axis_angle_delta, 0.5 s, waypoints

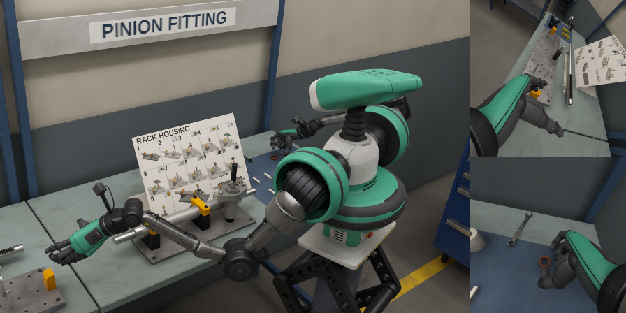R 514 -423 30, 17 46 -87, 94 -35 -1, 26, tips 16 18 106, 17 75 107, 6 43 74, -10 40 66, -21 39 59. L 524 607 163, 88 -3 -48, 13 -95 30, 96, tips 15 12 123, 21 -106 124, 4 -106 125, -13 -107 122, -28 -104 102. Base. Camera -489 1260 1091, 51 -71 -49, -78 -62 8

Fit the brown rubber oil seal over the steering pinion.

right position: 0.2 -0.3 -0.6; rotation: -0.17 -0.80 -0.57 0.4; gripper: 2.6; thumb: 0.0 0.0 0.0; middle: 0.0 0.0 0.0; ring: 0.0 0.0 0.0; little: 0.0 0.0 0.0
left position: 0.0 0.1 0.0; index: 0.0 0.0 0.0; middle: 0.0 0.0 0.0
base: 0.0 0.0 0.0
